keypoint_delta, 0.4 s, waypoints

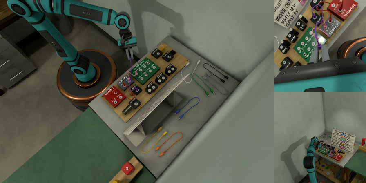R -105 884 662, 11 87 -48, -99 6 -12, 11. Camera 1019, -6 90 43, 100 7 0

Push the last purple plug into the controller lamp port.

R514574510545444453571441442
